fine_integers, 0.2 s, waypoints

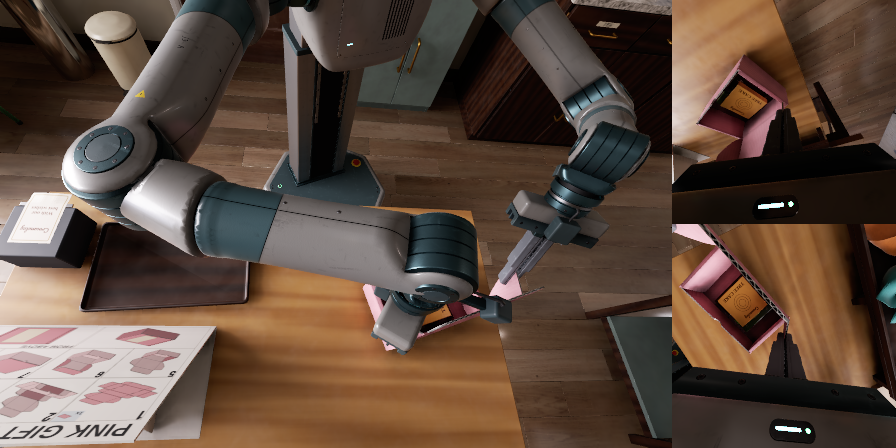R 681 -225 964, 14 6 -99, 57 -82 3, 2. L 694 27 955, 37 -28 -89, 66 75 3, 2. Base. Camera 683 -393 1482, -36 26 -90, 40 91 11
68111,-22539,96441,-29771,-9343,-2338,203,69449,2667,95482,9531,24968,-1909,204,0,0,0

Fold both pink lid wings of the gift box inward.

67616,-21837,96422,-30532,-6575,-2465,338,68857,1985,95373,7382,25562,-1459,338,0,0,0
